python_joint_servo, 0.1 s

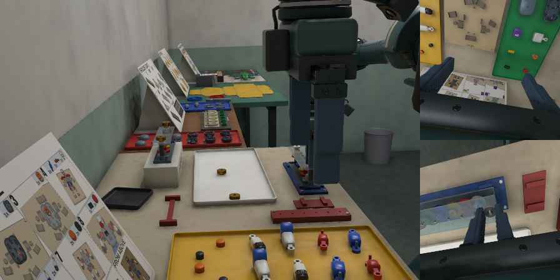R joints 55 79 -70 139 -105 85 -122, 285 -283 77, 0 0 -100, -3 100 0, 17. L joints -25 125 31 97 121 -88 23, 426 376 305, 0 0 -100, 0 100 0, 110. Torso joints 379. Base. Camera 514 790 429, 2 -97 -26, -100 -1 -4
right.servo_j([0.953, 1.382, -1.219, 2.428, -1.836, 1.488, -2.134])
right.gripper.move(0.017)
left.servo_j([-0.434, 2.174, 0.545, 1.697, 2.111, -1.534, 0.407])
left.gripper.move(0.110)
torso.move(0.379)
base.move(0.000, 0.000, 0.000)

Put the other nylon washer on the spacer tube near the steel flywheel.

right.servo_j([0.953, 1.382, -1.219, 2.429, -1.837, 1.488, -2.134])
right.gripper.move(0.000)
